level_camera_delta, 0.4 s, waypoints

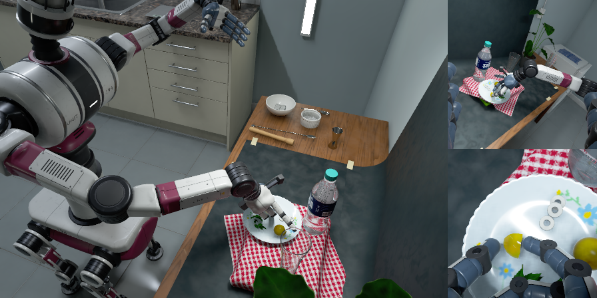R 157 822 639, 47 84 25, 43 2 -90, 23, tips 0 -32 145, 23 104 128, 0 8 147, -23 -22 97. L 6 417 1034, 29 19 -94, -89 -31 -34, 126, tips 0 76 145, 23 -74 147, 0 -74 147, -23 -74 147. Camera 900, 1 67 75, 100 -1 0

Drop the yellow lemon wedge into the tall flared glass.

R501517501500500499499t500500500i500502498m500500500r500500500 L500500500
